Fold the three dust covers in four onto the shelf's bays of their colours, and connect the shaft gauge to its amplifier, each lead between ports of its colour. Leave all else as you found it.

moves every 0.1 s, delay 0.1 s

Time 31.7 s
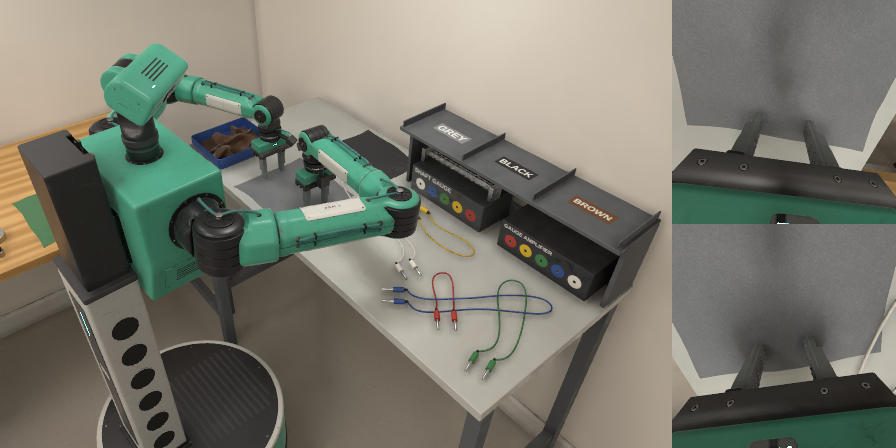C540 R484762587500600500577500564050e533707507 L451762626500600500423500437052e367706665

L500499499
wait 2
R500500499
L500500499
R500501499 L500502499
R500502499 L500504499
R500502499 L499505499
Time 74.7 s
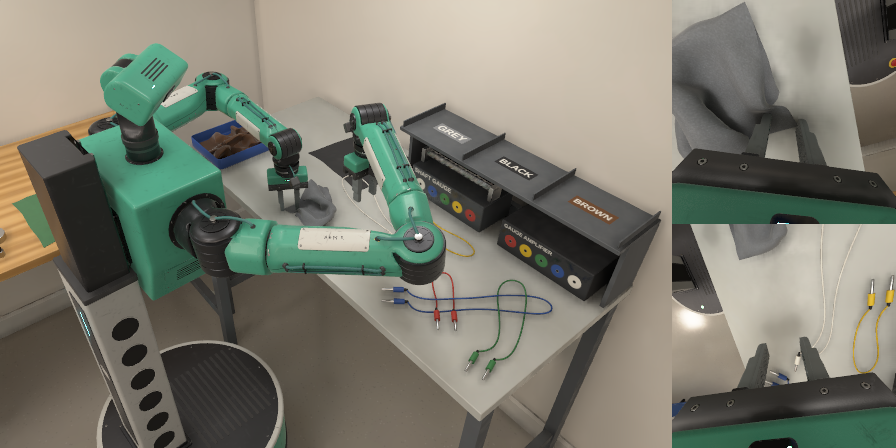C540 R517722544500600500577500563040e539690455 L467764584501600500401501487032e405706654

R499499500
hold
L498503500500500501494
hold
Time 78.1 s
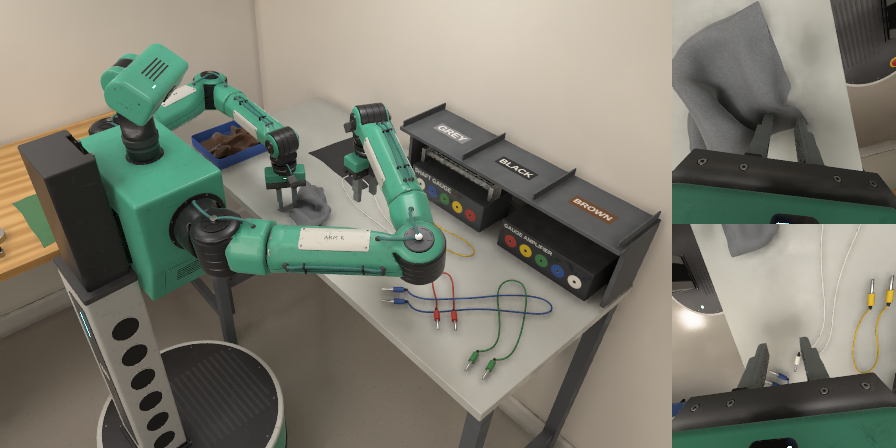C540 R517722544500600500577500563040e539690455 L466764585502600500401502487028e404706655

L499504500
hold
hold
hold
L498503500500500500495
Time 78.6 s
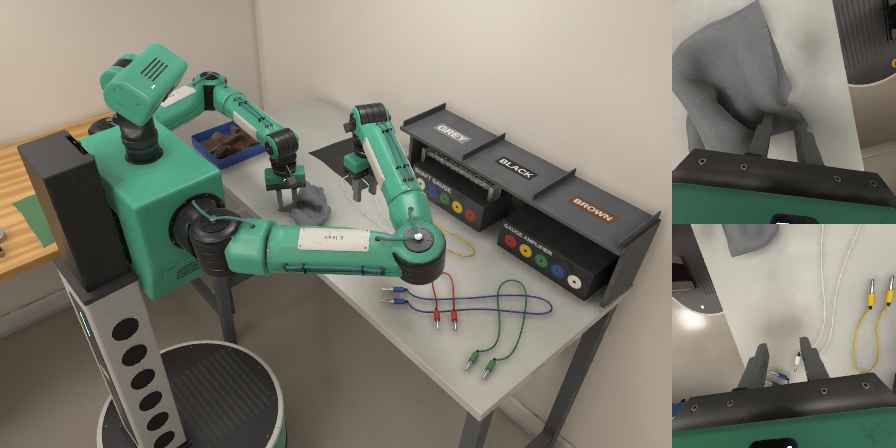C540 R517722543500600500577500563040e539690455 L466764584503600500401503487028e404706655

hold
hold
hold
L498503500500500501495
hold
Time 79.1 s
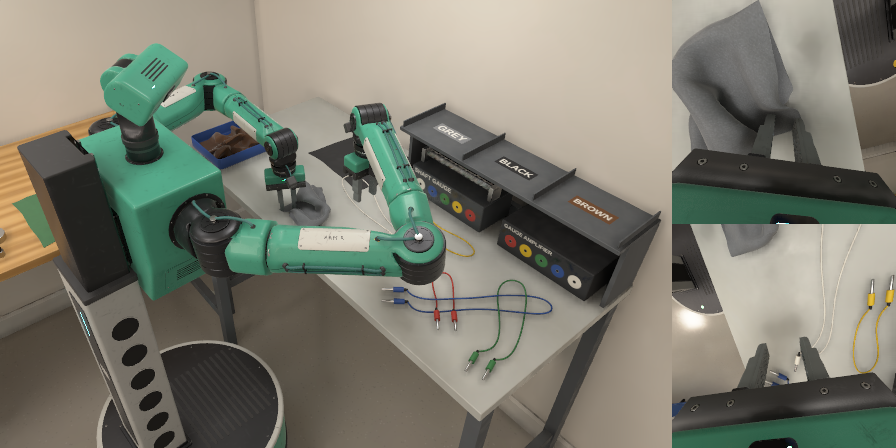C540 R517722544500600500577500563040e539690455 L466764584504600501401504487023e404706655

hold
hold
L498503500500500501495
hold
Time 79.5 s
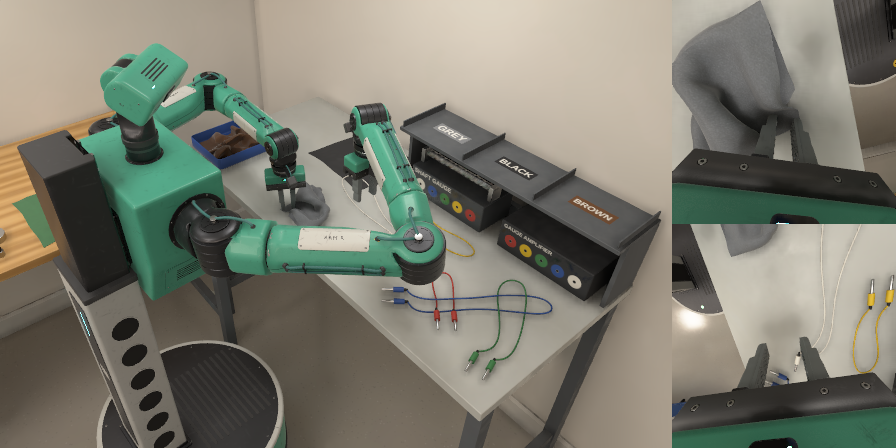C540 R517722543500600500577500563040e539690455 L466764585504600501401504487014e404706655

hold
hold
L497503500499500501493
L497503500499500501493
L497503500500499501495
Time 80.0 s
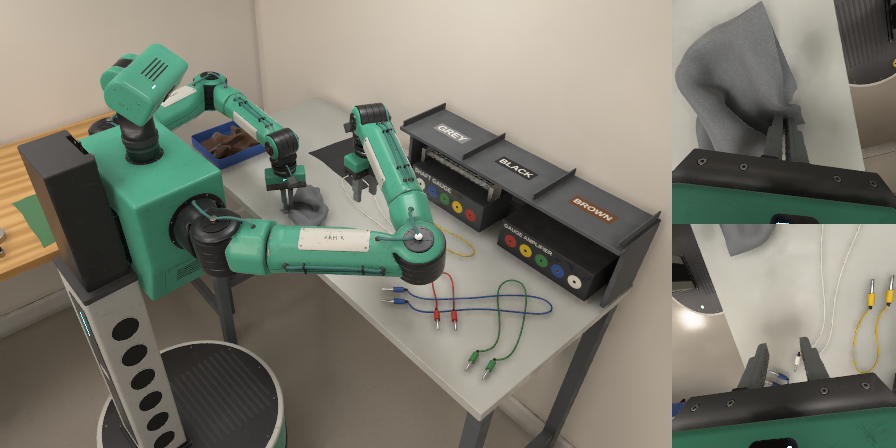C540 R517722543500600500577500563040e539690455 L466764585503600501401503487004e404706655

hold
hold
L498503500
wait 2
L498501500
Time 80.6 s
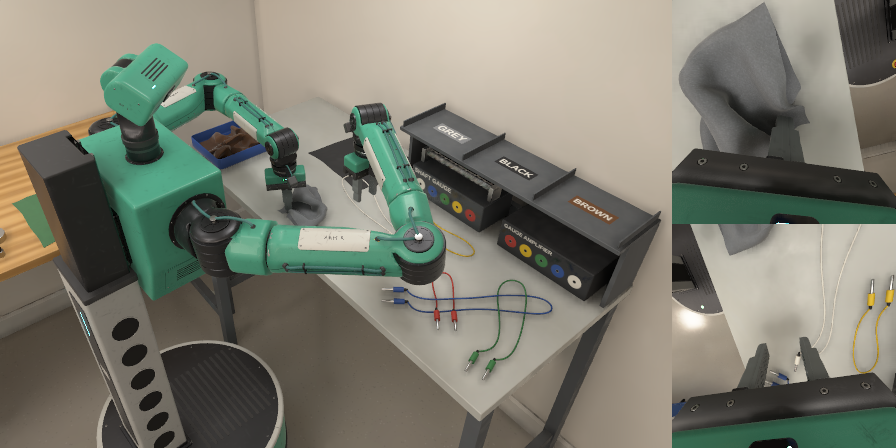C540 R517722543500600500577500563040e539690455 L466764585503600501401503487000e404706655

L498499500
L498495500
L498490499
L498487499
L499486500
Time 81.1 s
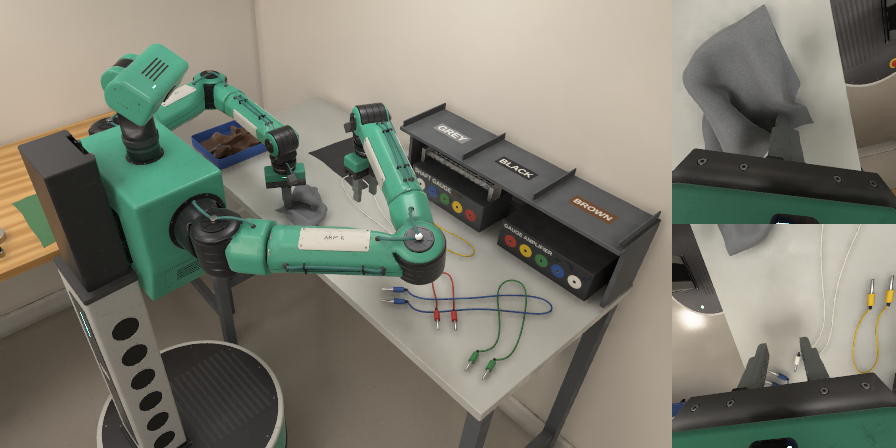C540 R517722544500600500577500563040e539690455 L466762584502600500401503486000e404705655

L499487500
L499488500
L498491500
L499493500
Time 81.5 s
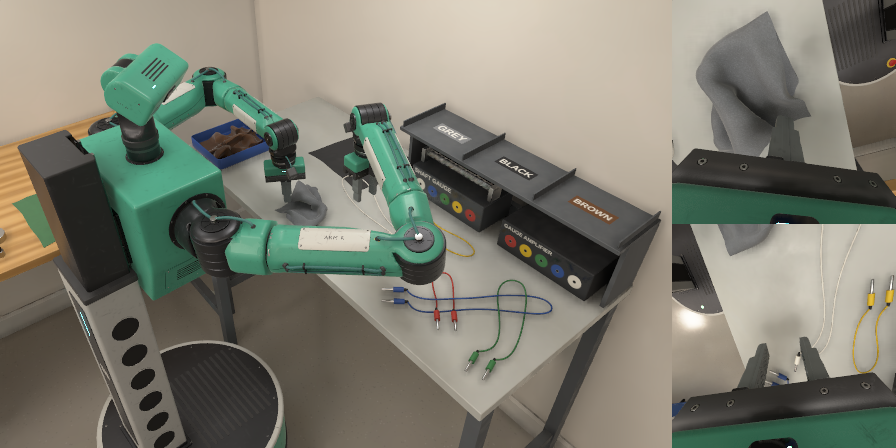C540 R517722544500600500577500563040e539690455 L466756584502600501401502486000e404702655

hold
L499498500
hold
hold
L498500500500498500510
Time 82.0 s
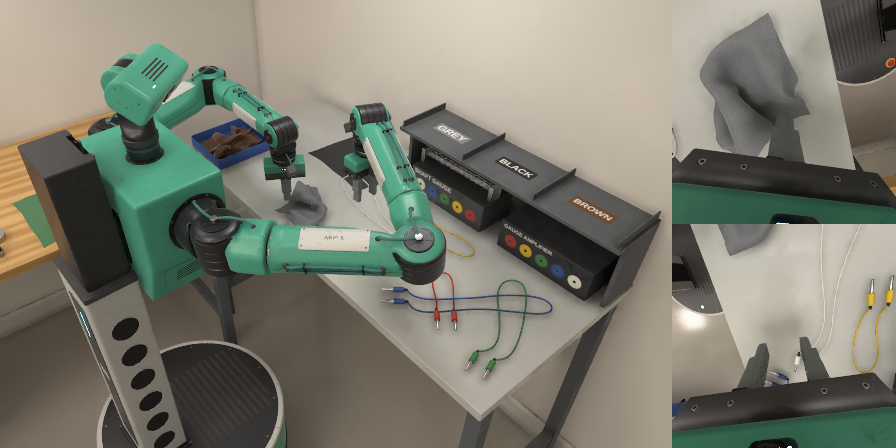C540 R517722544500600500577500563040e539690455 L466755584502600500401502486000e404702655

L498501501500495500511
L497502501500491500500
L496502501500487500509
L495502501500485500500
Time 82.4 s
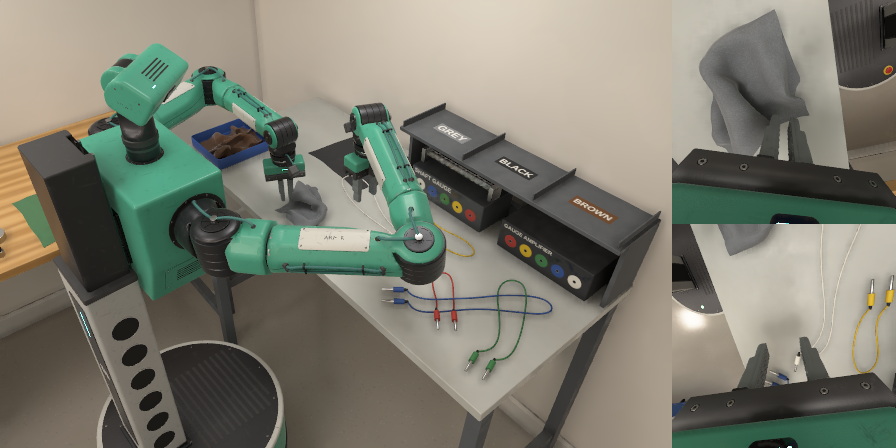C540 R517722544500600500577500563040e539690455 L465756585502600501403502477020e404702655

L496503501500484500508
L496503501500484500500e497500502
L495503501500484501508
L495502501499484501500
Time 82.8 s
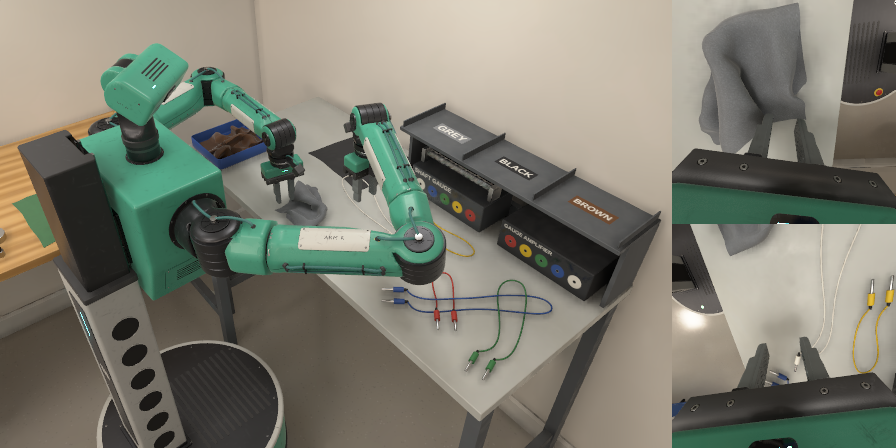C540 R517722544500600500577500563040e539690455 L464757585502600501411502455036e403703655

L496503501499485500504
L497505501500488500500
L497507501500492500500
L498508500500496500500
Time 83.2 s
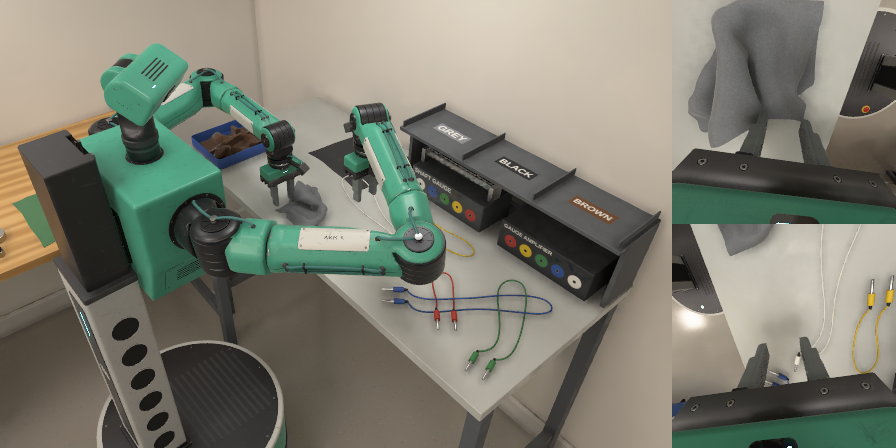C540 R517722544500600500577500563040e539690455 L462759586501600501421501438040e402704656

L499509500
L499509500
L499508500
L499506500
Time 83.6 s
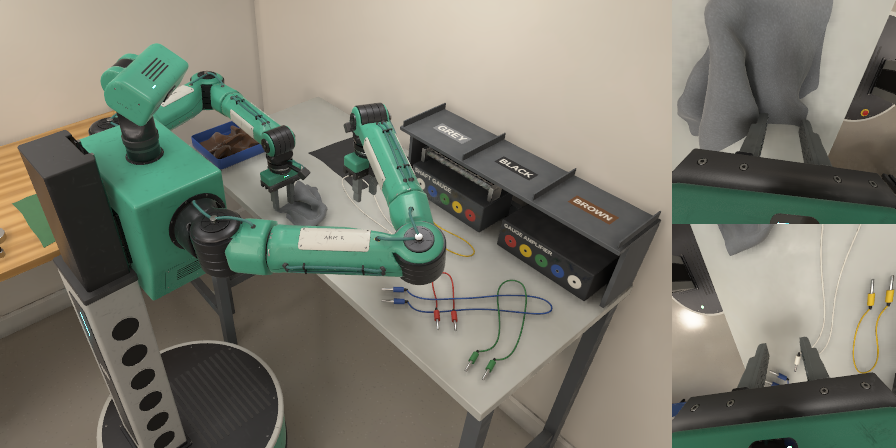C540 R517722544500600500577500563040e539690455 L462763586501600501423501436040e401706656

L499504500
hold
hold
L499503500500500501495
